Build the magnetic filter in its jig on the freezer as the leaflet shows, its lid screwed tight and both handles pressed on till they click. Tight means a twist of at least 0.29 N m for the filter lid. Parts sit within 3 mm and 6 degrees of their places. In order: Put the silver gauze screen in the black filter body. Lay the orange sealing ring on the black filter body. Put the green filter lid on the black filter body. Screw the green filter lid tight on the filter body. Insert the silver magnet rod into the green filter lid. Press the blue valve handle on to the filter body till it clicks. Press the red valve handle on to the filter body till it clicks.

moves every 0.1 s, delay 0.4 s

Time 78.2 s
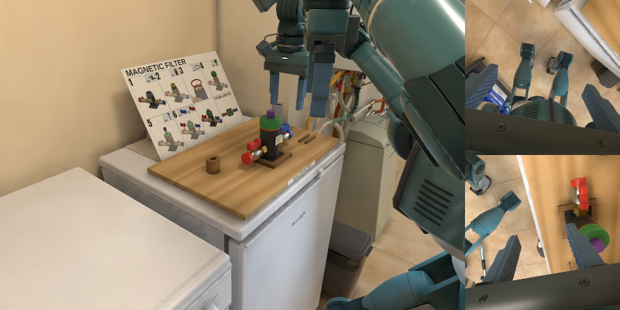C528 R533566440499600499422500563060e583535492 L532541371499600500514500599110e545522305

done
